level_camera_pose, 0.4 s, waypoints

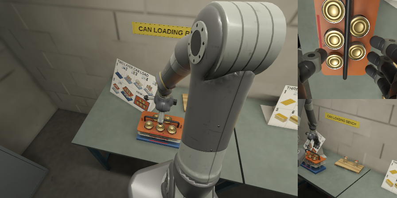R 77 689 465, 1 100 4, 22 -4 97, 73, tips 0 -49 176, 30 47 179, 0 47 178, -30 48 178. Base. Camera 927, 0 76 65, 100 0 0
R519672366501600504522496597073t500500500i500500500m500500500r500500500 B500500500

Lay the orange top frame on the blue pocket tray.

R519656366501600504522496597080t500496500i500504500m500504500r500503500
